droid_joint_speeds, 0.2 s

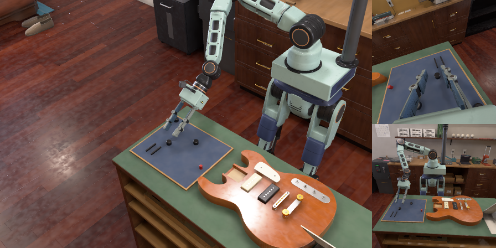R joints 87 70 56 123 5 -28 106, 553 -254 921, 80 -7 -59, -9 -100 0, 42. Torso joints 428. Base. Camera 1391 715 2097, -51 -54 -67, -68 73 -7

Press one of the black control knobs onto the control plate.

[-0.17, 0.28, -0.10, -0.28, -0.09, -0.01, -0.06, 0.74, 0.000, 0.000, 0.000, 0.00]
